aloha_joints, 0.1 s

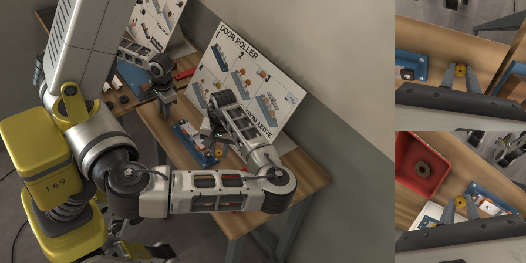R joints 85 34 -91 112 -95 88 -144, 384 -94 78, 0 0 -100, -68 73 0, 24. L joints 64 54 -80 119 72 -88 63, 365 201 14, 0 0 -100, 2 100 0, 24. Torso joints 346. Base. Camera -83 -646 970, 38 55 -74, 83 -56 1
[1.123, 0.943, -1.395, 2.082, 1.254, -1.534, 1.102, 0.22, 1.482, 0.592, -1.583, 1.961, -1.664, 1.545, -2.518, 0.22, 0.346, 0.000, 0.000, 0.000]

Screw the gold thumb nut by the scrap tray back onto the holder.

[1.123, 0.943, -1.395, 2.082, 1.254, -1.534, 1.101, 0.17, 1.489, 0.537, -1.575, 1.942, -1.652, 1.556, -2.483, 0.17, 0.346, 0.000, 0.000, 0.000]
